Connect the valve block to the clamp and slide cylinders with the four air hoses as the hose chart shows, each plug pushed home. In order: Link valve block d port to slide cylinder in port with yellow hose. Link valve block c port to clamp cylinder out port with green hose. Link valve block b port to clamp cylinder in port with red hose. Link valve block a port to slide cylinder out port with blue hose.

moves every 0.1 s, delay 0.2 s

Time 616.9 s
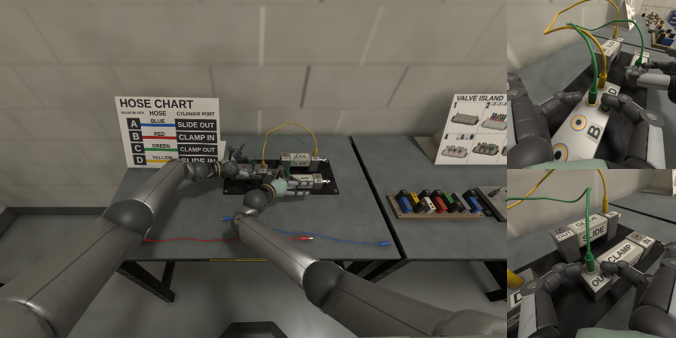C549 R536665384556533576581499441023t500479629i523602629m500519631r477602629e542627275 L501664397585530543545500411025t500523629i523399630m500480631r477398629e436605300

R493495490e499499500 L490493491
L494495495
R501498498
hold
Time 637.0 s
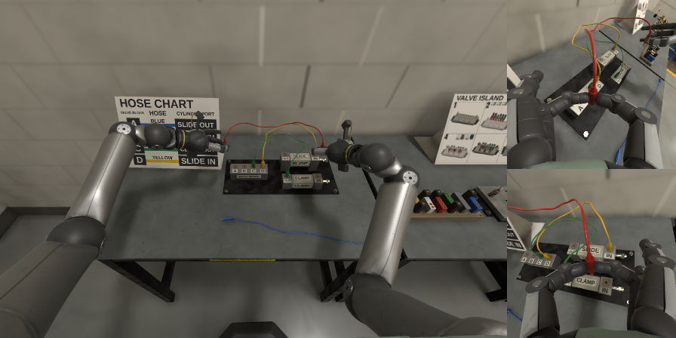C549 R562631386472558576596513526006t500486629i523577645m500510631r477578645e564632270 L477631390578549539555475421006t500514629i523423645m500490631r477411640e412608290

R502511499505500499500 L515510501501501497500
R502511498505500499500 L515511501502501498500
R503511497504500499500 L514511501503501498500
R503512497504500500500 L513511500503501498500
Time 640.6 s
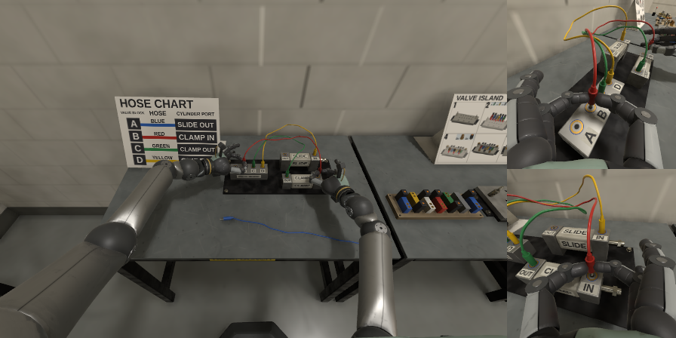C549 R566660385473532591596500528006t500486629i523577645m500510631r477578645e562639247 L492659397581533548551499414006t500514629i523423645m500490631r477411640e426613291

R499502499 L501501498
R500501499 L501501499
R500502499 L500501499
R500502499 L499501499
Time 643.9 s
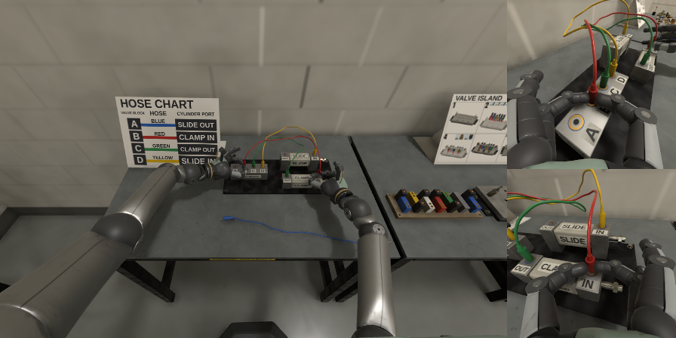C549 R566663386473532591596499528006t500486629i523577645m500510632r477578645e563639248 L492665398582532549551500414006t500514629i523423645m500490631r477411640e429610296

R500503500
R500504500
R500505500
R500506500
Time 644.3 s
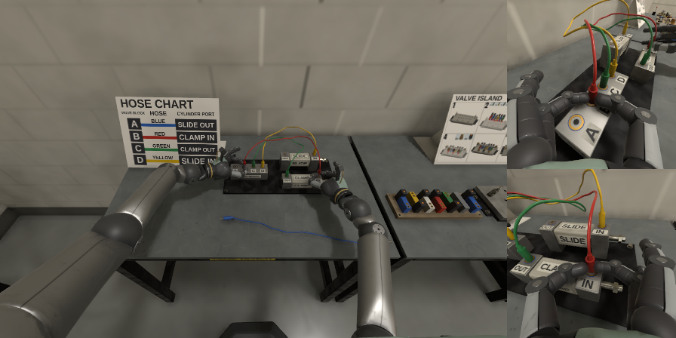C549 R566664386473531591596499528006t500486629i523577645m500510632r477578645e563639248 L492665398581532549551500414006t500514629i523423645m500490631r477411640e429610296

R500506499
R500507499
R500508499
R500509499 L500507498
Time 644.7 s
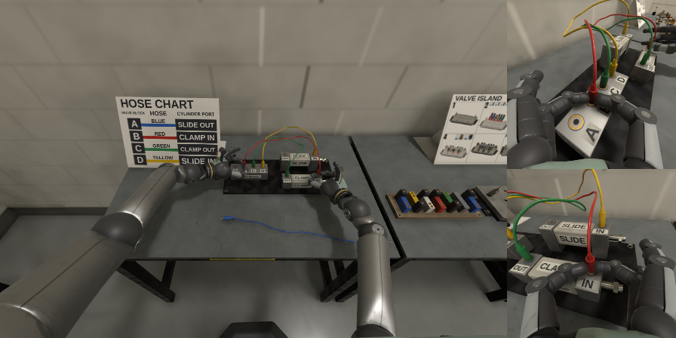C549 R566664386473531591596499528006t500486629i523577645m500510632r477578645e563639248 L492665399581532549551500414006t500514629i523423645m500490631r477411640e429610296

R500509499
R500509499t500515490m500476482
R500508499
hold
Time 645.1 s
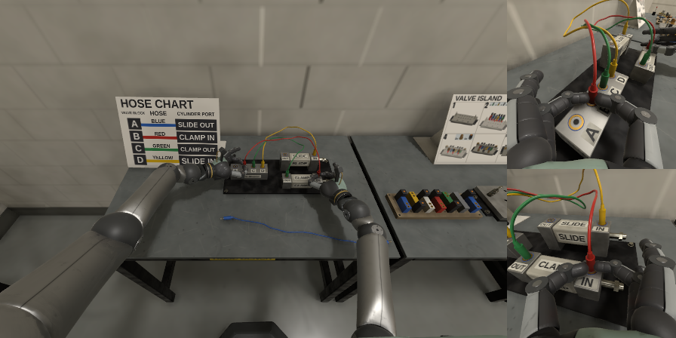C549 R566665386473531591596499528006t500487628i523577645m500511632r477578645e563639249 L492665399581532549551500414006t500514629i523423645m500490631r477411640e429610296

R500508499
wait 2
R501506499 L500505498
R501504499 L500503498
R501502499 L500501498
R500500499 L500498497
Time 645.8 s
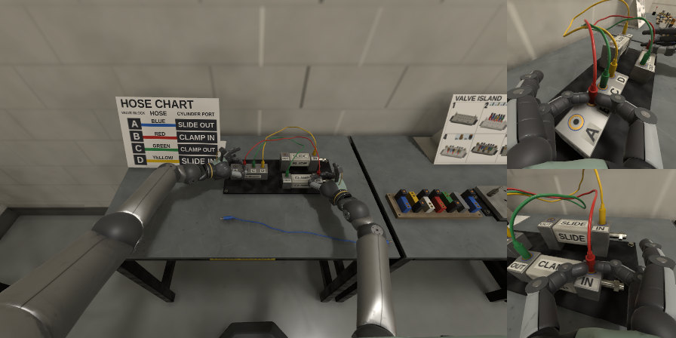C549 R566665386473531591596499528006t500487628i523577645m500511632r477578645e563639249 L492665399581532549551500414006t500514629i523423645m500490631r477411640e429610296

R500499500 L500497497
R500498499 L500495498
hold
hold
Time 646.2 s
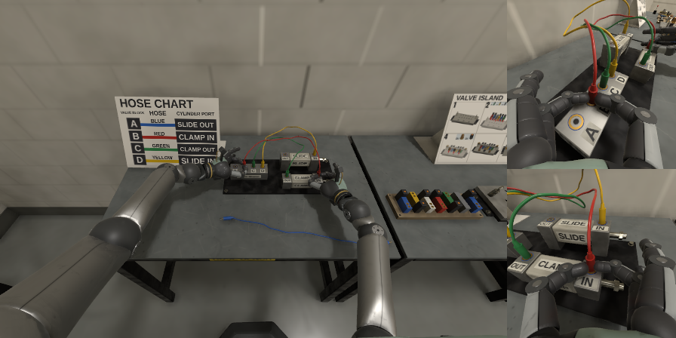C549 R566665385473532591596499528006t500487628i523577645m500511632r477578645e563639247 L492665397581533549551499414006t500513629i523423645m500490631r477411640e428612293

hold
hold
R500496499
R500494499
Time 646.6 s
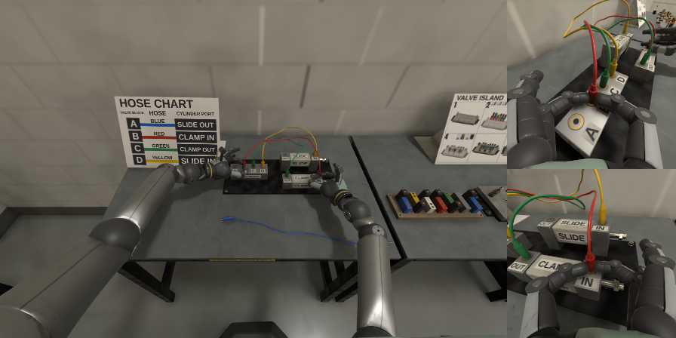C549 R566665385473532591596499528006t500487629i523577645m500510632r477578645e563639246 L492665397581533548551499414006t500513629i523423645m500490631r477411640e428612292

hold
hold
hold
hold
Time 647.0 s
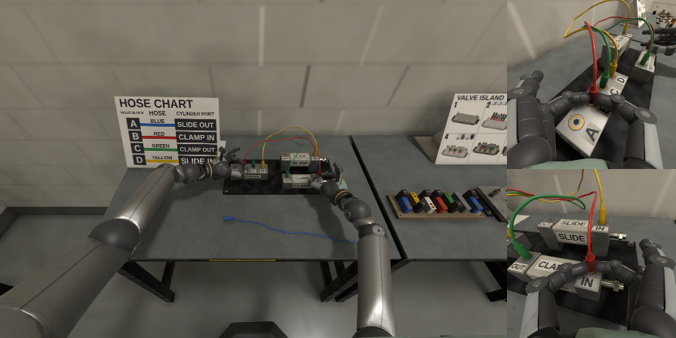C549 R566665384473532591596500528006t500487629i523577645m500510632r477578645e562639246 L492664397581532548551499414005t500513629i523423645m500490631r477411640e428612292

hold
hold
R500498498 L500498497
hold
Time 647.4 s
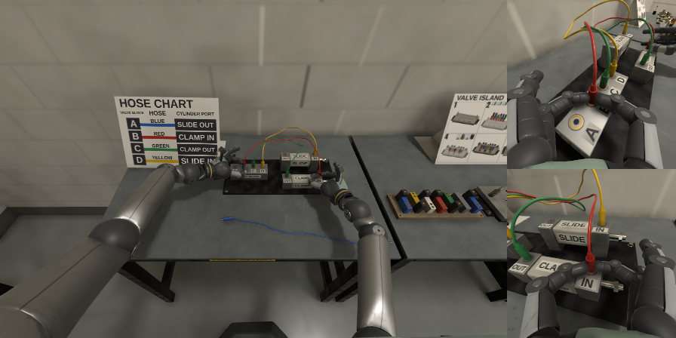C549 R566664385473532591596500528006t500487629i523577645m500510632r477578645e562639246 L492665397581532548551499414005t500513629i523423645m500490631r477411640e428612292

hold
Rt500514490m500476481
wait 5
Rt500508495m500486491 Lt500492495m500513493
Rt500500499m500499500 Lt500501500m500501500
Rt500499500m500501500 Lm500499500
Rt500499500 L500498498t500501500
Rt500499500m500501500 Lt500501500m500499500
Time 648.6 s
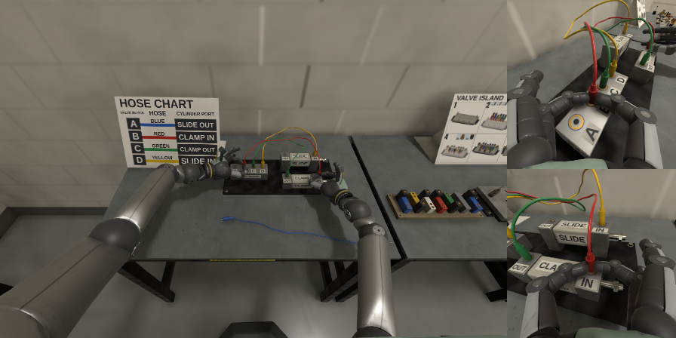C549 R566664385473532591596500528006t500487629i523577645m500510632r477578645e563639246 L492665397581532548551499414006t500514629i523423645m500490631r477411640e428612292

Rt500498500m500501500 Lt500502500i500498499m500499500r500499499
Rt500495500i500502499m500506499r500502499 Lt500505500i500495498m500494499r500498498
Rt500492500i500513493m500509499r500513493 Lt500508500i500486493m500490499r500494496
Rt500492500i500519489r500514492 Li500485492r500488491
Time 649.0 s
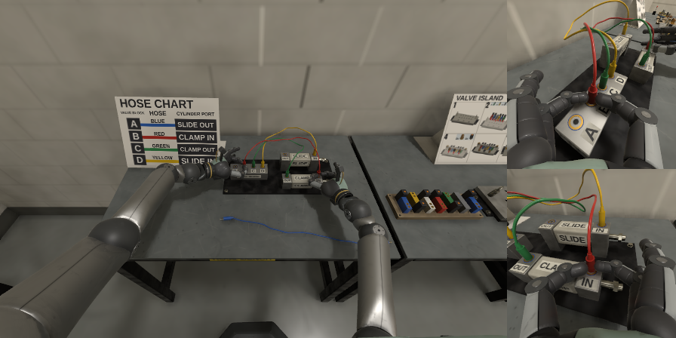C549 R566664385473532591596500528008t500485629i523577645m500512632r477578645e562639246 L492664397581532548551499414009t500515629i523422645m500488632r477411640e428612293

Rt500495500i500519488m500505499r500514492 Li500487492m500495500
Rt500498500i500513491r500513491 Lt500502500i500488491r500493495
Ri500508494r500511492 Li500491493r500496497
Li500493494r500496496
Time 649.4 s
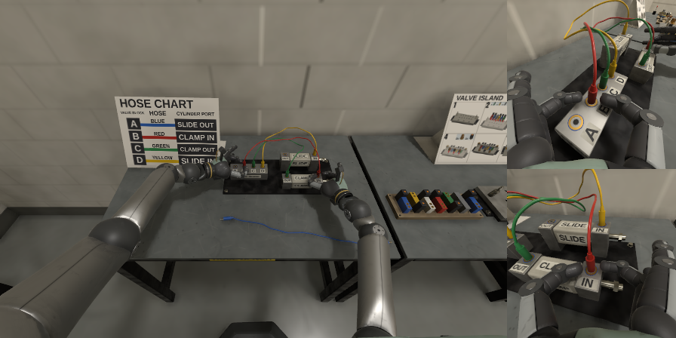C549 R566664385473532591596500528024t500478629i523594636m500520631r477591638e562639246 L492664397581532548551499414024t500522629i523408637m500479631r477405636e428612293

Ri500502498r500504496 Li500496497r500495496
Ri500502498
Rr500501499
R500498498i500503497r500504496 L499498497r500496496
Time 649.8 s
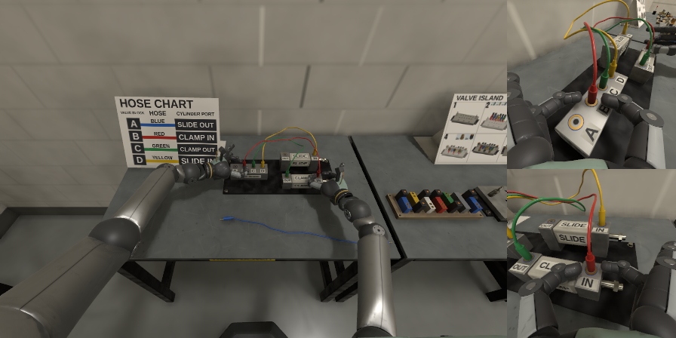C549 R566664385473532591596500528025t500478628i523600631m500520631r477601630e562639246 L492664397581532548551499414025t500522629i523398630m500479631r477402633e428612293

R501496495r500504496 L497496495r500497497
R502495491 L494494492
R503494487i500504497r500504496 L491493488
R503495488r500504496 L493495489
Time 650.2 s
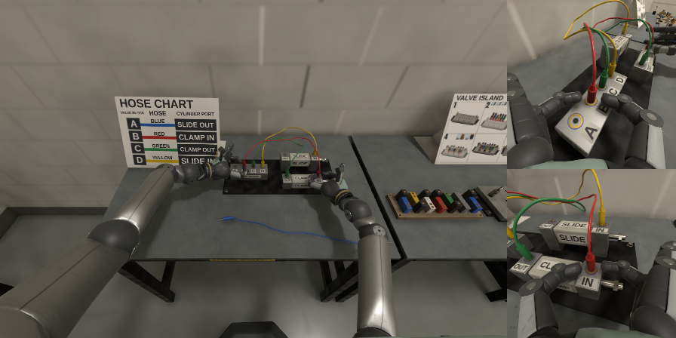C549 R567664384473532591596500528025t500478629i523600631m500520631r477600632e562639246 L492664396581532548551499414025t500523629i523397629m500479631r477400631e427613291

Ri500503498r500504496 L497497494
hold
hold
hold
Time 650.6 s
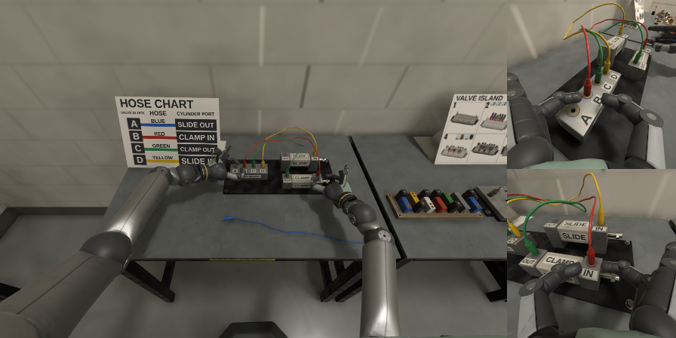C549 R568662381473532591596500528025t500478629i523603629m500521631r477599632e563640243 L489662393581532549551499414025t500523629i523398629m500479631r477400631e424617287

R502495495501500497500m500499500r500504497 L499496496503501502500t500499500m500501500r500498498
R504492491501500494500t500504499i500499501m500494498r500502498 L498494494505501504500t500496498i500501501m500507497r500499499
R505490489500499491500t500501500i500501499m500499500r500503497 L497493492507502506500t500499500i500500499m500502500r500498498
R506489488500499489500t500503499i500500499m500495498r500501499 L497491491508502507500t500497499i500501500m500505498r500498498
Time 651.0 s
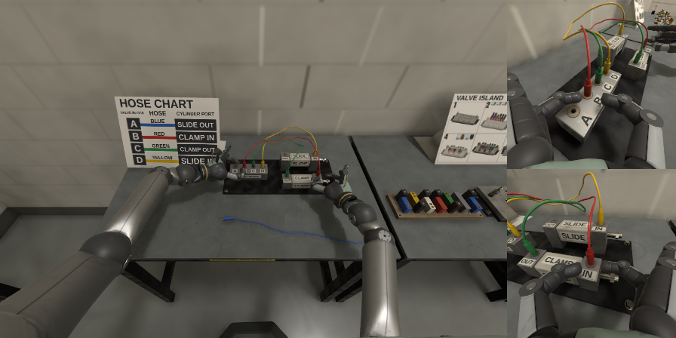C549 R568662380474532591596498528025t500478629i523602630m500520631r477599632e563640241 L489662393581533548551501414025t500522629i523398629m500479631r477400631e423617286

R508489486500499488500t500501501i500501499m500501501r500502498 L496490491509502508500t500493497i500503502m500510495r500501500
R509490484500499487500i500502498r500501499 L497490489509503509500t500500501i500496496m500499501r500496496
R509490484500499486500i500504496 L496489489509502510500t500501501i500496496m500496502r500497498
R509491484499498485500i500503497 L496489489510502510500i500496496r500494495
